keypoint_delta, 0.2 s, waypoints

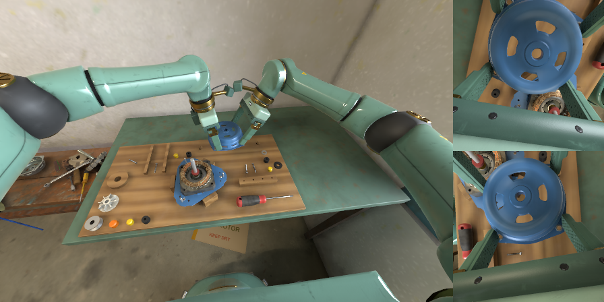R 41 357 404, -49 87 -12, -25 0 97, 95. L -41 361 383, 18 98 3, 26 -1 -97, 99. Base. Camera 522, 0 75 66, 100 0 0

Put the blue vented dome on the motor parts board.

R518531522499499502499499493 L525529524503500512502496501 B500500500
